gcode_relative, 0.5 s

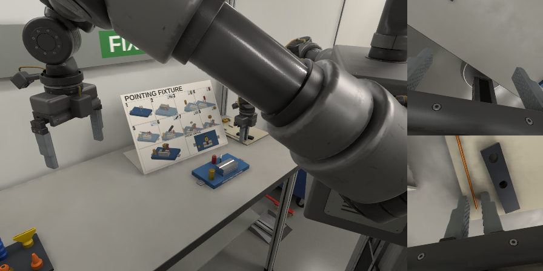R 390 -485 20, 0 0 -100, -40 -92 0, 17. L 583 247 302, 0 0 -100, 0 -100 0, 110. Base. Camera 181 582 575, 32 -83 -46, -93 -38 4

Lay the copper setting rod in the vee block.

T1 G91 G1 X-0.3 Y0.7 Z2.0 A0.0 B0.0 C0.0 S0.3
